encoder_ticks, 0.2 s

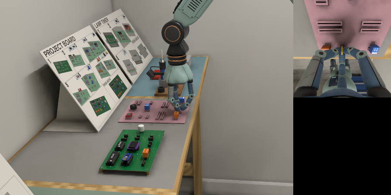R joints 12 21 110 3 39 113, 428 -93 880, 0 0 -100, -60 -80 0, 3, tips 0 -10 146, 8 5 146, -8 5 146. Torso joints 230. Camera 397 1049 1354, 11 -93 -36, -99 -9 -8
2183,2290,3299,2086,2496,3334,3,0,-10,146,8,5,146,-8,5,146,230

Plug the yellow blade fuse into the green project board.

2185,2267,3295,2084,2525,3333,0,0,-1,141,-4,-3,138,3,-1,139,230
